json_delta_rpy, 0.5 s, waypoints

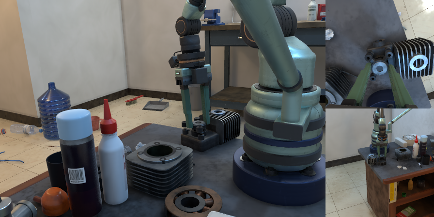R 212 -76 68, -11 4 -99, -54 -84 3, 39. Camera -97 548 314, 53 -80 -29, -84 -54 -5

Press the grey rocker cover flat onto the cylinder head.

{"arm": {"position": {"x": 0.2, "y": -2.6, "z": -6.7}, "rotation": {"roll": 0.5, "pitch": 0.0, "yaw": 3.0}, "grip": 0.00}}
